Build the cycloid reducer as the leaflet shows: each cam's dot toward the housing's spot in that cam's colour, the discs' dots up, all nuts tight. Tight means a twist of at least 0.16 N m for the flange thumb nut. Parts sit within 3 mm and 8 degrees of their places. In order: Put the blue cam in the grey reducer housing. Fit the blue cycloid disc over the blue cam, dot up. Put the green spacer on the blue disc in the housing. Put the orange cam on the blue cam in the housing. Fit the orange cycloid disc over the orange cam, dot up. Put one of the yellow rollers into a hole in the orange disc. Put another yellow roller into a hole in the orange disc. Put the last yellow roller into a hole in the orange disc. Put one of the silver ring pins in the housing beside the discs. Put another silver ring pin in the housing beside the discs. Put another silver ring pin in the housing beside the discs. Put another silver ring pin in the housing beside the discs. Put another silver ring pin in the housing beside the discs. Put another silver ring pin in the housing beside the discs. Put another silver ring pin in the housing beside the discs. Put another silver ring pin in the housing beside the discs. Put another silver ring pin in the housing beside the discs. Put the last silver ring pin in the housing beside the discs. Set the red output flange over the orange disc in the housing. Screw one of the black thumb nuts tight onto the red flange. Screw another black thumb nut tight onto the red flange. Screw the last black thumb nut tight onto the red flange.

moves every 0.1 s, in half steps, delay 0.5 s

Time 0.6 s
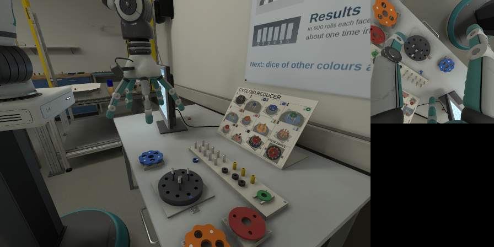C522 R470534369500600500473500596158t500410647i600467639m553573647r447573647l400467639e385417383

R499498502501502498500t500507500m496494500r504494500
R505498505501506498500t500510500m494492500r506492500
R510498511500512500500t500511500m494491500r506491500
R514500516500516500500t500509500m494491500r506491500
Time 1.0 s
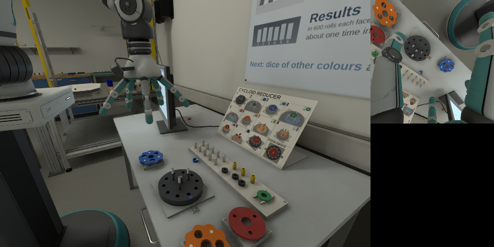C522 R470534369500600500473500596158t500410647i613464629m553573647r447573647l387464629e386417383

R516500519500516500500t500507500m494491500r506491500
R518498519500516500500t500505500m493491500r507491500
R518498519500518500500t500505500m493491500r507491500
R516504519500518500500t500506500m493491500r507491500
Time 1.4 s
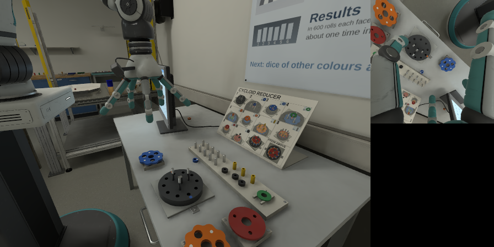C522 R471534370500600500476500597146t500419647i613464629m548566647r452566647l387464629e386417383

R516512519501518498500t500507500m493491500r507491500
R516522519501518498500t500508500m493491500r507491500
R516534519500518500500t500508500m493491500r507491500
R518540519500516500500t500509500m493490500r507490500
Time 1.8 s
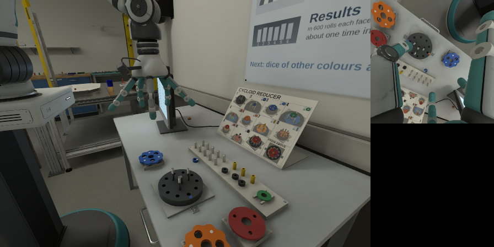C522 R475534374500600500489500599123t500428647i613464629m540555647r460555647l387464629e389418384

R518542519501516498500t500509500m493490500r507490500
R516542519502518499500t500509500m497495500r503495500
R516542519502518501500t500509500m497496500r503496500
R516540519500518500500t500510500
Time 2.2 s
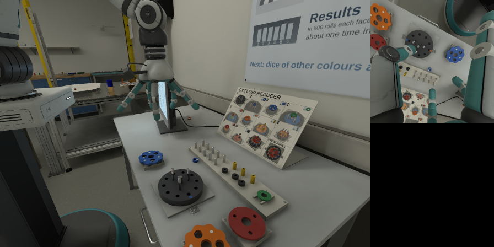C522 R479538379500600500503500600100t500437647i613464629m532545647r468545647l387464629e393419385

R518540519501518498500t500506500
R516542519501516498500t500506500
R516542519500516500500t500503499m498498499r502498499
R518542519500518500500t500503500m500500499r500500499
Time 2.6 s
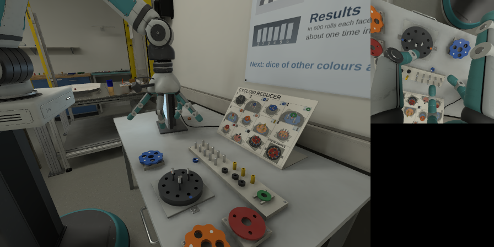C522 R483548383500600500516500599078t500447647i613464629m526535647r474535647l387464629e401424386

R518542517501518498500t500502500
R516540517501518498500m501501500r499501500
R516540519500518500500
R517542521501516498500
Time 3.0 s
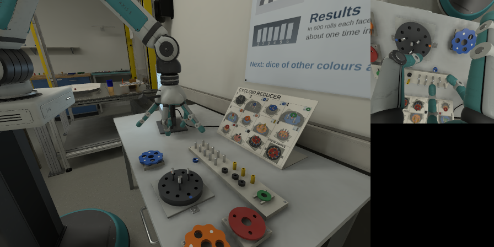C522 R487558388500600500529500596069t500456647i613464629m524534647r476534647l387464629e408429387

R516544519501516498500
R516542519500518500500
R518540519500518500500
R518540519501518498500
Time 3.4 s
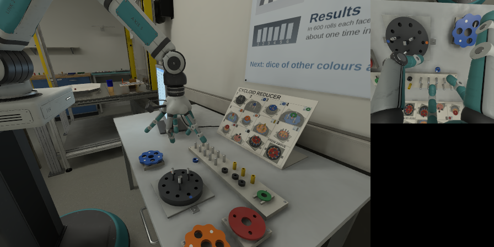C522 R491567392500600500543500590067t500458647i613464629m524534646r476534646l387464629e416435389

R516542519501518498500
R516542519500518500500
R518542519500516500500
R516540517501516498500
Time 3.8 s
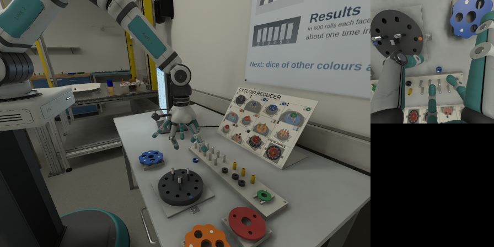C522 R495577397500600500554500584067t500459647i613464629m524534646r476534646l387464629e422442392

R515536514501516498500
R511526511501512498500
R504514507
R501504502502502501500
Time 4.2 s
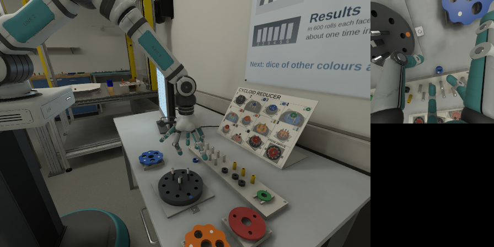C522 R499587401500600500565501576067t500459647i613464629m524534646r476534646l387464629e428450394

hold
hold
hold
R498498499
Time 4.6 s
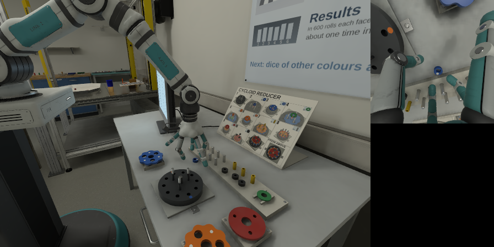C522 R503594404500600500573500569067t500459647i613464629m524534646r476534646l387464629e433457396

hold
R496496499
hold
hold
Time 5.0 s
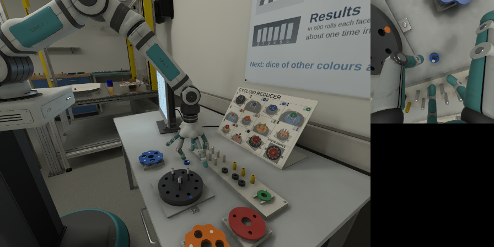C522 R503595405500600500573500568067t500459647i613464629m524534646r476534646l387464629e433458396

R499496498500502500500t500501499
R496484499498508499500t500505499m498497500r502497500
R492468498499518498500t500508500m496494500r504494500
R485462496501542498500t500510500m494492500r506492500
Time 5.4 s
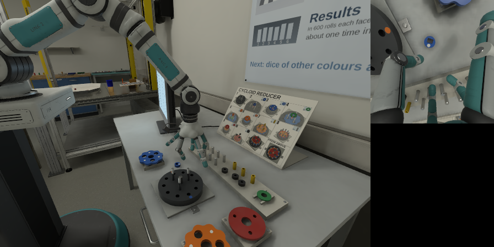C522 R502595405500600500573500568067t500459647i613464629m524534646r476534646l387464629e433457396

R475468493502568501500t500504500m498496500r502496500
R469482494502584501500t500506498i499500501m496495498r504495498l501500501
R467492493500592500500t500501500i500499500m500499500r500499500l500499500
R467498491500596500500t500503501m498497501r502497501
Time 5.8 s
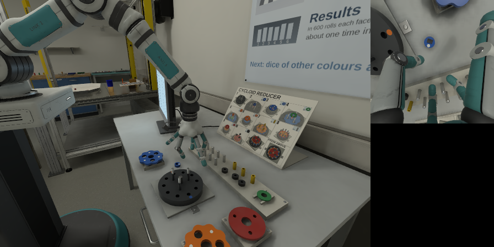C522 R502592405500600500576500565064t500461646i613464629m524533646r476533646l387464629e432456396

R467502491500596500500i500500499l500500499
R469516492502590501500t500502500m499499500r501499500
R472528495502578501500t500512495i499501501m494492496r507492496l501501501
R481532495500552500500t500500499i502499498m499499500r501499500l498499498
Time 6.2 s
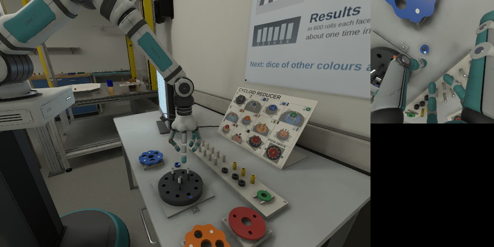C522 R497587403501600500599499516048t500469646i613464630m519526646r481526646l387464630e428449396

R490526497500526500500t500498501i502499498l498499498
R494516498500510500500i504499496l496499496
hold
hold
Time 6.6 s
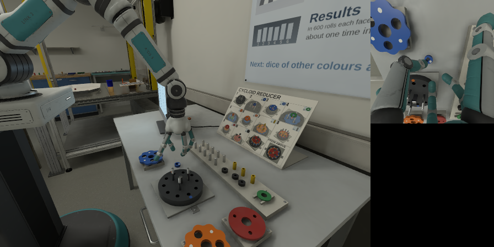C522 R489591402500600500582500443041t500473646i609464632m517523646r483524646l391464632e427447395

Ri502499498l498499498
hold
R499506498500502500500
R499516498500504500500i504499496l496499496
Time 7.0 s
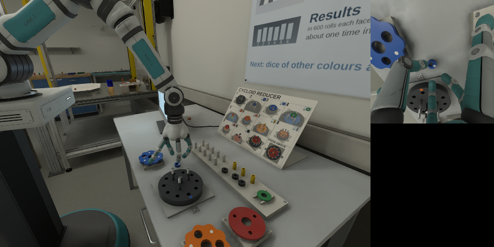C522 R488595401500600500574500433041t500472646i609464632m517523647r483523647l391464632e428449395

R498532499
R498544499t500502500m499498500r501498500
R500538500t500505500m497496500r503496500
R499522498t500505500r503495500
R499508498t500505500m496496500r503495500
Rt500505500m496495500r503495500
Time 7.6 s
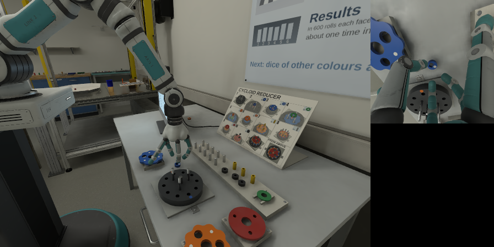C522 R488596401500600500574500432042t500471647i609464633m517523647r483523647l391464633e429450395

Rt500505500r504495500
Rt500505500m497495500r504495500
Rt500505500m497495500r504495500
Rt500502499i503499497m498498499r502498499l497499497
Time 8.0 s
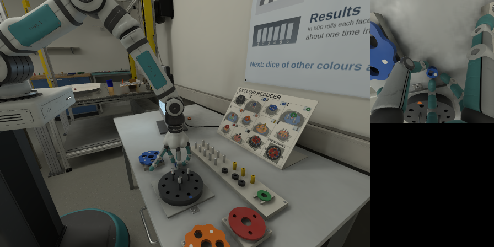C522 R488604401500600500573500432034t500475647i610465632m515521647r485521647l390464632e432456396

R498500499t500510494i501499499m494492494r506492494l499500499
Rt500518488i498500501m490487489r510486489l502500501
R498490499t500522486i495501504m488484488r512484488l505501504
R498474499i494502505m489485489l505502504
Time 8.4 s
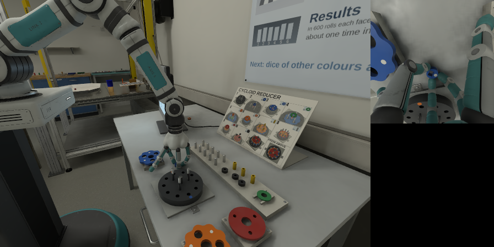C522 R488605401500600500573500432024t500480647i610465632m512516647r488516647l390464632e432456396

R501444488500508500500t500520488i495502504l504501503
R501412471500518500500l502501502
R506404439502540501500i498501502
R510422401502566501500
